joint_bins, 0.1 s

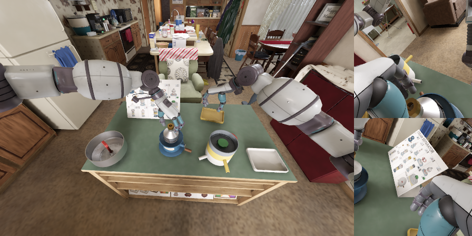R joints 74 50 -46 102 76 -70 -10, 739 -209 1011, 0 0 -100, 64 77 0, 62, tips 21 17 153, 29 99 154, 6 99 154. L joints 115 39 -107 101 127 -59 -73, 610 39 978, 0 -1 -100, 49 87 0, 56, tips 22 -19 153, 30 -96 155, 5 -96 155. Torso joints 491. Base. Head 0 45. Camera 190 0 1459, 71 0 -71, 0 -100 0

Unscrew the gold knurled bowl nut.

128 128 128 128 128 128 128 132 128 128 128 128 128 128 128 128 128 127 119 130 119 130 106 100 121 128 128 128 128 128 128 128 128 128 127 128 128 128 128 128
